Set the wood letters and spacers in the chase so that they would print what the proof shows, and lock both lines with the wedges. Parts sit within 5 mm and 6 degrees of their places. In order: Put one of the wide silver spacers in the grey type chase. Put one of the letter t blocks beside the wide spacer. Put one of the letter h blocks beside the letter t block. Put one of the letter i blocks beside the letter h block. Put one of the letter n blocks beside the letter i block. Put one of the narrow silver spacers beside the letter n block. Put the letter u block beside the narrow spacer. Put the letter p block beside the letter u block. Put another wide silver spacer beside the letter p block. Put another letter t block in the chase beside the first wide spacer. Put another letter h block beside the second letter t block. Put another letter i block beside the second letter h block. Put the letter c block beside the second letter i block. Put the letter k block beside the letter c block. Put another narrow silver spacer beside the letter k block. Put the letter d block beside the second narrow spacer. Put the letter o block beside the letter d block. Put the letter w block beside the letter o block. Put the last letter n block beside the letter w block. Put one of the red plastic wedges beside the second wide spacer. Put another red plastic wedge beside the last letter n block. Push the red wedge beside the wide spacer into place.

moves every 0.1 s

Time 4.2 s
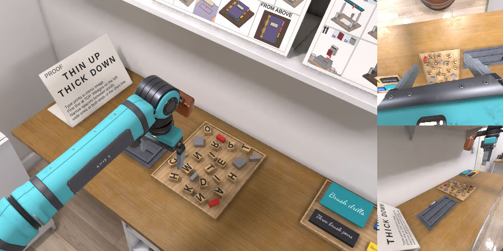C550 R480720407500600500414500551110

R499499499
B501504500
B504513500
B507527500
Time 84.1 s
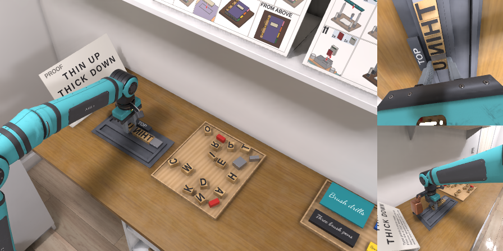C550 R441786491500600500443500418033

R500499498500499500505
R501500499
hold
hold
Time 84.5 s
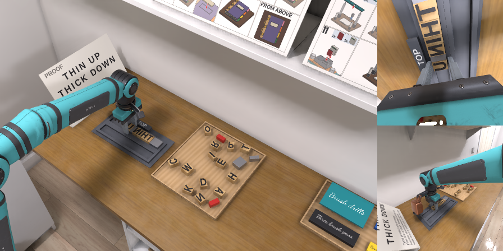C550 R441786491499600500444500417038

hold
hold
hold
R500492499
R501485498500500500505
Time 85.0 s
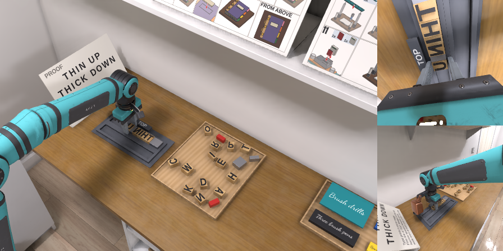C550 R441786491500600500444500417038

R505477497
R512475496500499500500
R526478492500497500500
R539484489500496500500
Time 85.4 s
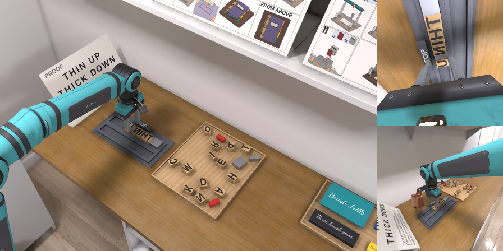C550 R446777490500600500445500416043

R547489486500495500500
R549492486500494499506
R550495486500493499500
R551497487500493499496
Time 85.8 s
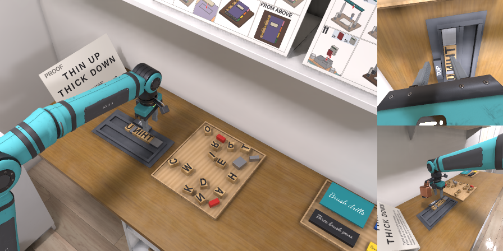C550 R465774485500600500452500412049

R552498488500492499500
R551500489499491499500
R551500489499491500500
R550500489500491500500
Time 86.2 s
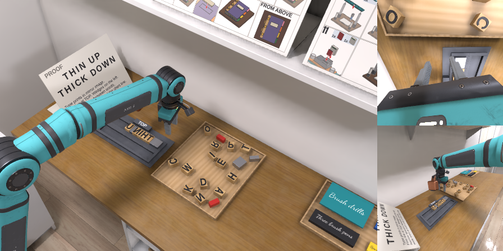C550 R485775481499600500463500407045

R550499487500491499500
R549498486500491499500
R550499486500492499500
R551500486500493499500
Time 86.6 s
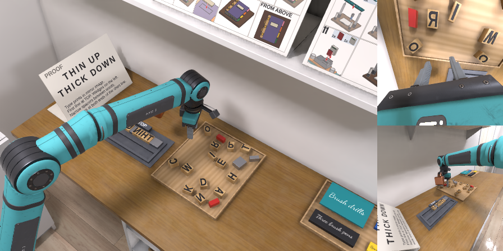C550 R504775477499600500474500404045

R551500487500493499500
R551501488499494499500
R551502489499495500500
R549504490500495500500
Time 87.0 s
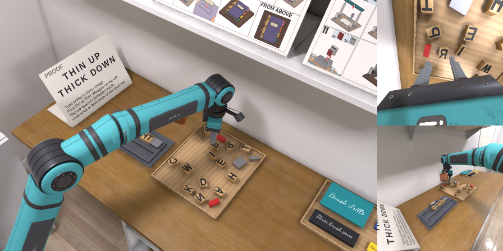C550 R524775472499600500482500402045

R542507491500496499500
R532510492500497499500
R518513495
R507514498
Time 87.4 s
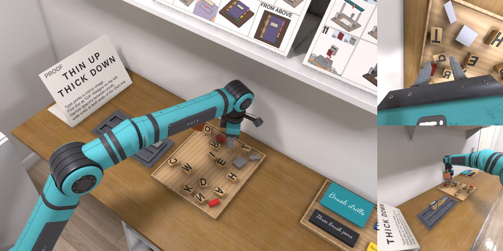C550 R538780470499600500486500401045

R500514499
R498513499
R498510499
R499507499
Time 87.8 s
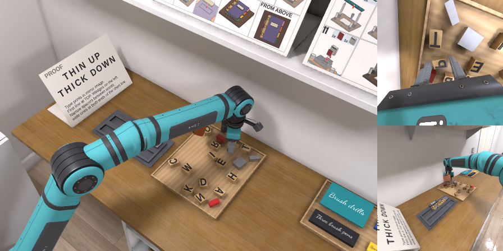C550 R538785470500600500486500401045

R499503499
hold
hold
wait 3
R498498501
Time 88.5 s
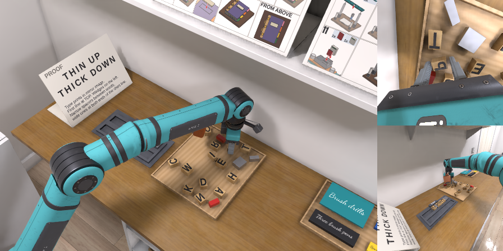C550 R538786469500600500486500401045

hold
hold
hold
R499498499500500500495
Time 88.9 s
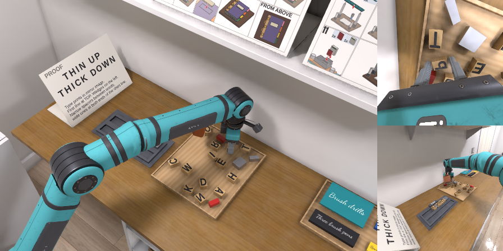C550 R538786470500600500486500401045

hold
R499498499500500500495
hold
R499499500500500500495
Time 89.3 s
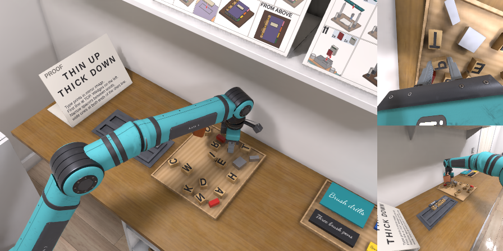C550 R538786470499600500486500401033

hold
hold
hold
R498491500500500499495
R498483500
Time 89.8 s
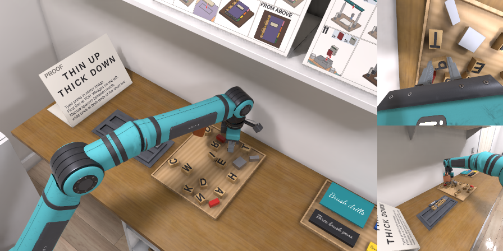C550 R538785470500600500486500401033

R494475500500503500500
R487473500500507500500
R475477499500515500500
R463482498500522500500
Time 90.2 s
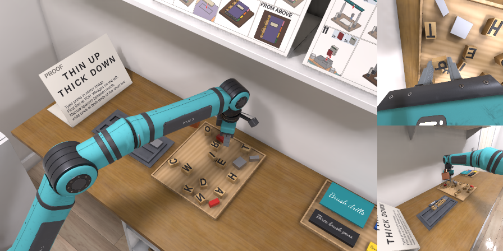C550 R532776469500600500473500404033

R457488498500526500500
R457492499500527500500
R460495499500527500500
R463496500501527500500
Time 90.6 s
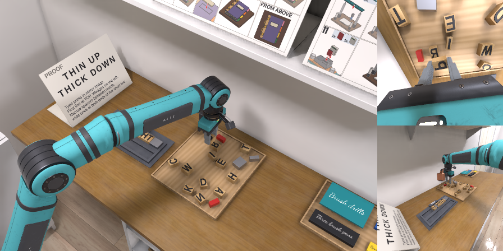C550 R517774469500600500441500419033

R466496502501527500500
R469497504500527500500
R471499506500527500500
R473499507500527500500
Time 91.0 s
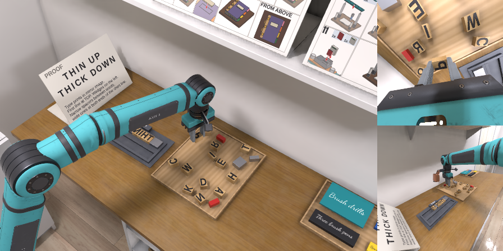C550 R505774471500600500416500446033

R474498505501527500500
R475497505501527500500
R476497505500527500500
R478498505500527500500
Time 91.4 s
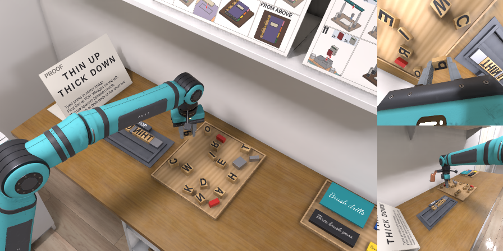C550 R496774473500600500402500480033

R479499505500527500500
R479499505501527500500
R478499505500527500500
R479500505500527500500
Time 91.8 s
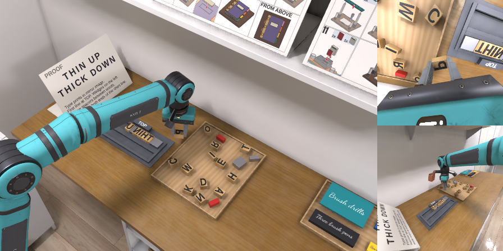C550 R489774474500600500401500516033

R480499506500526500500
R480498506500526500500
R480498507500527500500
R480498507500527500500
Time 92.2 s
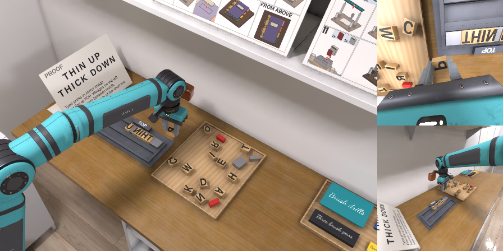C550 R482774477500600500413500550033

R480499508500527500500
R480499507500527500500
R480499507500527500500
R479498507500527500500
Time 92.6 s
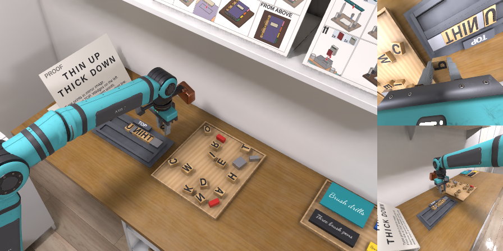C550 R474774480500600500436500577033

R478498508500527500500
R478498508500527500500
R477498509500527500500
R476498509500527500500
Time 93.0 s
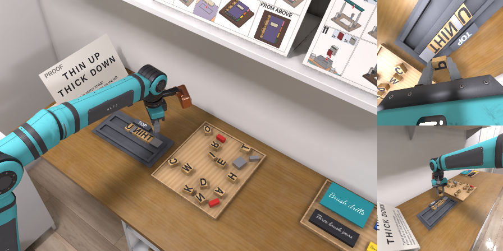C550 R466774483500600500468500595033

R475498509500527500500
R473498509500527500500
R472498510500527500500
R471499512500527500500
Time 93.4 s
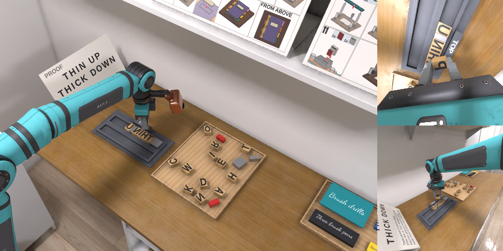C550 R456773486500600500504500600033

R468501514500527500500
R466503515500527500500
R463504516500527500500
R462506517500526500500
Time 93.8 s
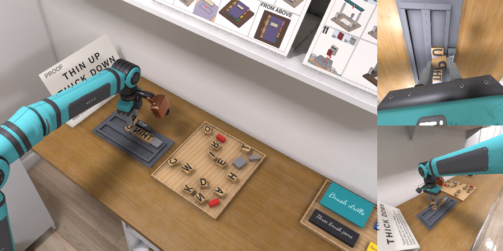C550 R443775492500600500539500592033

R466511514500522500500
R474515510500517501500
R485516505500510501500
R494513502
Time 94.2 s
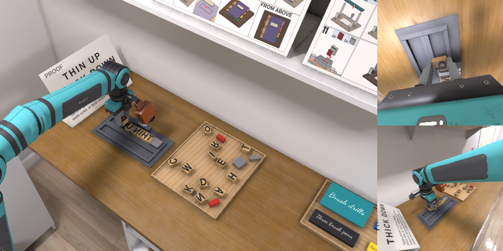C550 R434781496500600499557501582033

R498509500
R500505499
R500502499
hold
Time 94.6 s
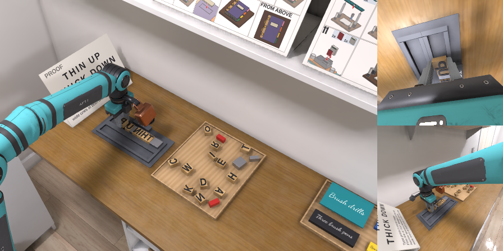C550 R434783496500600500557501582033

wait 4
R500499498
hold
hold
hold
R502499499500501500500
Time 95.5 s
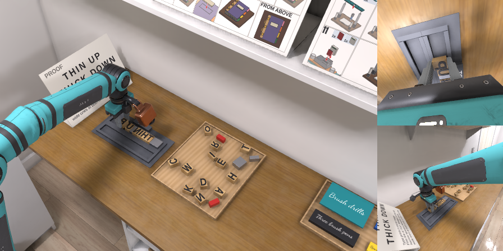C550 R434783496500600499557501582033

R504500499
hold
R502500499
hold
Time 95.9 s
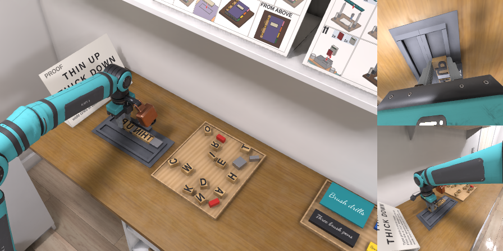C550 R436784496500600499558501582033

hold
hold
R499500499
hold
R499501499
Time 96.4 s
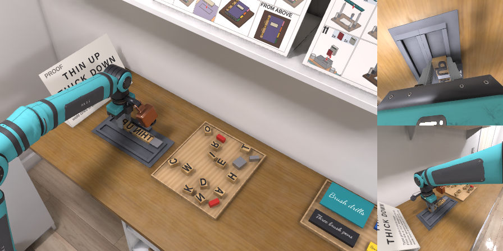C550 R436784495500600499558501582033

R499502499
R499503500
R500503500
R500503499501501500500
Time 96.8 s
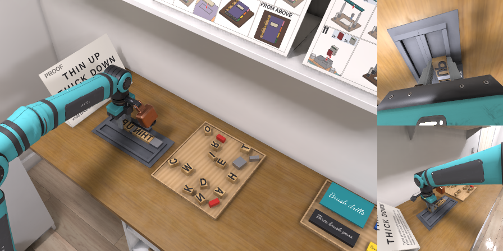C550 R436785496500600499558501582033

R500503498
R501500498
R501499498
hold
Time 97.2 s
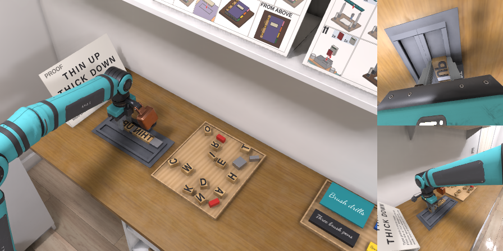C550 R436786495500600500558500581033

hold
hold
R499499499500500500514
R499499499500500500506
hold
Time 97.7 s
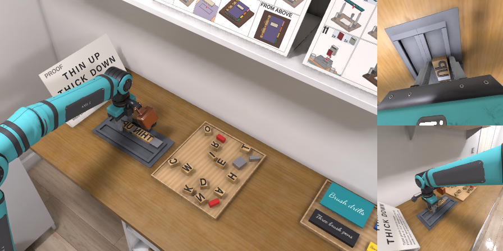C550 R436786495500600500558500581039

hold
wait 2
R500492499
R501485499500500500504
R506478497500502500500
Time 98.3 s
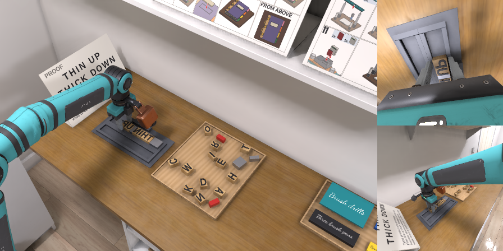C550 R436784495500600500558500581043

R514476494500505500500
R527480488500510500500
R539484483500515500503
R546490479500518500500
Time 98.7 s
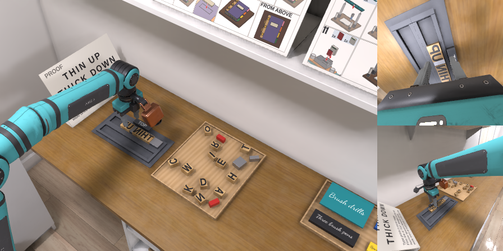C550 R445776492499600500567500574046

R548492478500519499500
R546495479499520499500
R544496481499520500500
R541498483500520500500
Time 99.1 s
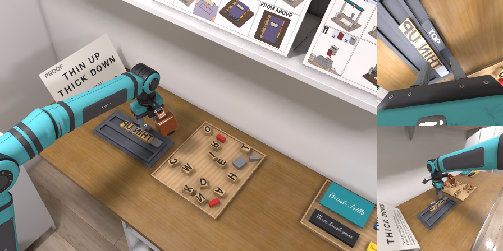C550 R463774484500600500584500554046

R538499483500520499500
R535498483500520499500
R534499484499520500500
R533499484500520500500
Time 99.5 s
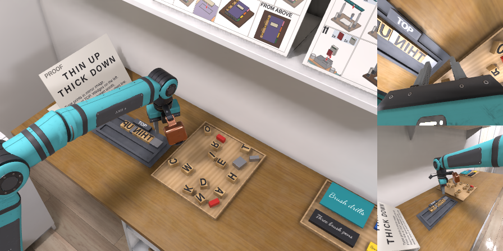C550 R478774478499600500596501530046

R531499485500520499500
R530498485500520499500
R530499486499521500500
R530499486500521500500
